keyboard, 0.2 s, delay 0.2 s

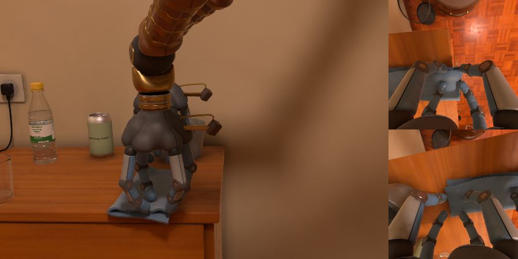R -83 311 1026, 0 100 0, -87 0 -49, 50, tips 0 -35 179, 35 0 178, 0 35 179, -34 0 179. L -76 341 818, 1 100 0, 58 -1 -81, 50, tips 0 34 179, 35 0 178, 0 -35 179, -35 0 179. Camera 369, -1 24 97, 100 3 0

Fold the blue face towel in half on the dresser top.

R> d3 r1 q2
